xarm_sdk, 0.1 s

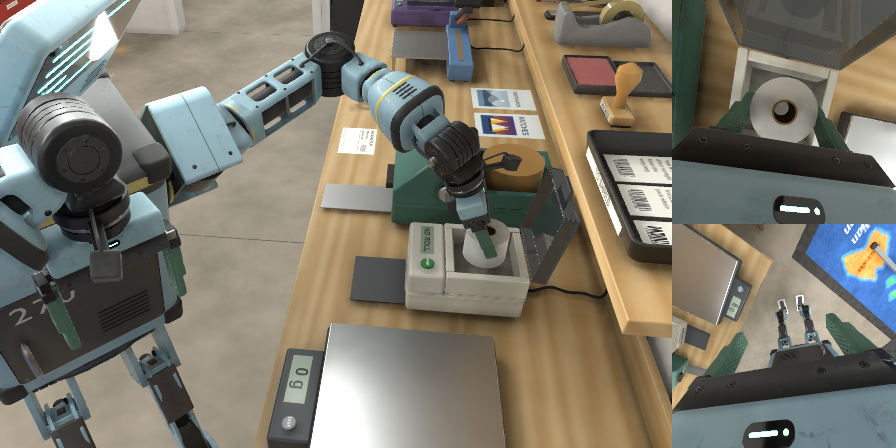R 365 12 1287, 0 0 -100, 0 -100 0, 110. L 361 665 1041, 30 30 -91, 70 -71 0, 78. Camera 853 -75 1753, -62 48 -63, 62 79 -1
right.set_servo_cartesian([365.4, 11.7, 1286.8, 180.0, 0.0, 0.0])
right.set_gripper_position(850)
left.set_servo_cartesian([360.9, 664.8, 1041.5, -179.7, -25.1, 44.7])
left.set_gripper_position(605)

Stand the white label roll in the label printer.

right.set_servo_cartesian([365.3, 11.6, 1286.9, 180.0, 0.0, 0.0])
left.set_servo_cartesian([360.6, 663.8, 1018.0, -179.7, -25.1, 44.7])
left.set_gripper_position(533)
